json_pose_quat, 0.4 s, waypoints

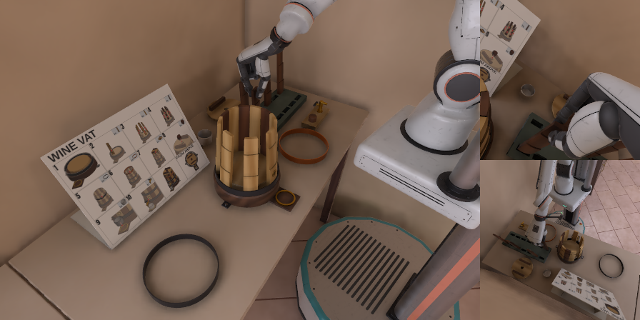R 567 186 976, -6 -1 -100, 98 21 -6, 0, tips 21 50 177, 24 77 179, 9 62 90, -14 59 80, -31 59 73. Camera -69 865 1533, 53 -51 -68, -69 -72 0
{"arm": {"position": [0.567, 0.186, 0.976], "rotation": [0.020, -0.627, -0.778, 0.023], "gripper": 0.000, "thumb": [0.021, 0.050, 0.177], "index": [0.024, 0.077, 0.179], "middle": [0.009, 0.062, 0.090], "ring": [-0.014, 0.059, 0.080], "little": [-0.031, 0.059, 0.073]}}

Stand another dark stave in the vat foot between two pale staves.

{"arm": {"position": [0.575, 0.229, 1.013], "rotation": [0.016, -0.666, -0.746, 0.016], "thumb": [0.023, 0.066, 0.172], "index": [0.026, 0.060, 0.173], "middle": [0.009, 0.064, 0.089], "ring": [-0.015, 0.061, 0.080], "little": [-0.030, 0.059, 0.073]}}
